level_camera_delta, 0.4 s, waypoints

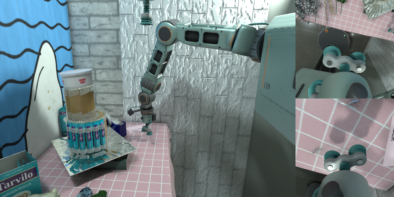R -6 481 1018, 0 100 0, -56 0 83, 40. L -3 -28 600, 0 100 0, 10 0 100, 40. Camera 514, 0 28 96, 100 0 0

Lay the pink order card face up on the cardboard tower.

R488499491500501500500 L500500500
